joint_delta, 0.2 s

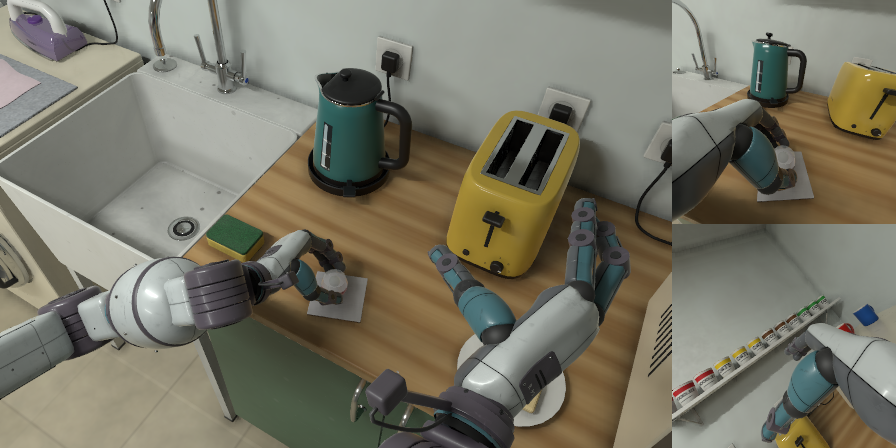R joints 75 51 15 137 35 -77 96, 646 -386 1313, 87 49 -12, 49 -78 39, 119, tips 21 -13 152, 30 130 154, 6 130 155. L joints 89 13 -50 120 10 -103 101, 742 -126 948, 38 -52 -76, -86 -51 -8, 40, tips 22 -25 153, 30 -85 154, 6 -86 154. Torso joints 281. Camera 264 -407 1721, 57 33 -75, 51 -86 0

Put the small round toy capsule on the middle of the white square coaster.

R501500501500501500500500 L511509473490500511530485t500494499i500503500m500502500
